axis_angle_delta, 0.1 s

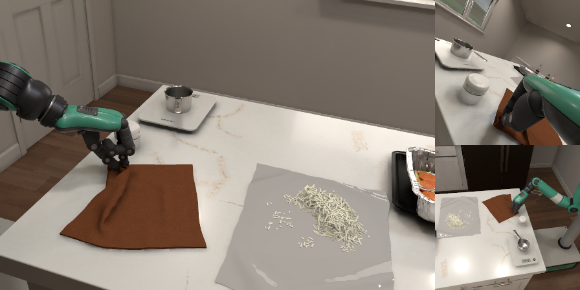R 525 -45 32, 25 13 -96, 85 45 28, 0, tips 21 45 154, 25 67 156, 9 54 85. Camera 904 -684 544, -21 82 -53, 96 29 7

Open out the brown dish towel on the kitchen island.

position: -1.0 -0.2 2.8; rotation: 0.41 -0.90 -0.14 8.5; thumb: 0.2 1.8 -0.6; index: 0.3 -1.8 -0.6; middle: 0.0 0.0 -0.4
